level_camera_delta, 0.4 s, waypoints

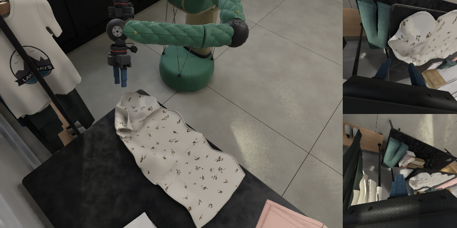R -228 712 934, -1 82 -57, 99 -7 -11, 0. L -206 732 638, -3 83 -56, 63 -41 -65, 49. Camera 1680, 1 84 55, 100 -2 0

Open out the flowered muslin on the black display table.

R500501500500500500501 L536467486533492511508
